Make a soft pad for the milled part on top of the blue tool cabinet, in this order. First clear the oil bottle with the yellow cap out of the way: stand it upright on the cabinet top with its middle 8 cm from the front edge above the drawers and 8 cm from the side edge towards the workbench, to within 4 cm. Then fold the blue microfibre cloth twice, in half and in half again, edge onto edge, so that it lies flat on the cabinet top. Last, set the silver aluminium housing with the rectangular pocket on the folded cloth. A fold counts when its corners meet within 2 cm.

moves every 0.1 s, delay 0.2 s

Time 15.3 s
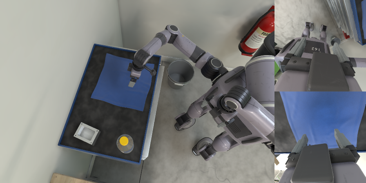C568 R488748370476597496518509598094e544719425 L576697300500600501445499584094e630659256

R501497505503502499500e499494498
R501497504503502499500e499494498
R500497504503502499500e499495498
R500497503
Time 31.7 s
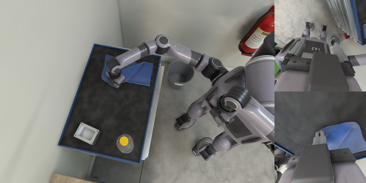C568 R465755365499600491426505567004e530710402 L576697300500600501445499584094e630659256

R486475539489525498500
R484482541489524500500
R483490545489524503500
R483498546489524506500
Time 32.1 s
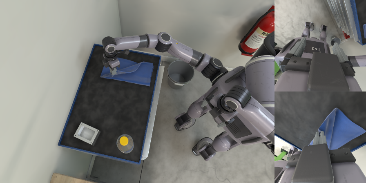C568 R460743381496597477453519586003e531708403 L576697300500600501445499584094e630659256

R483506546489524507500
R484513543489524507500
R485521539488523508500
R487525535488521509500
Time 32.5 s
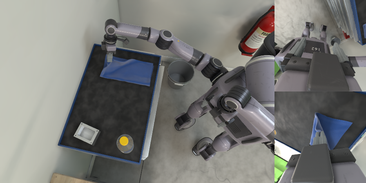C568 R453743400479591465482531593003e535712412 L576697301500600501445499584094e630659256

R490524528490518508500
R493519519493513506500
R497511509497507504500
R499504503
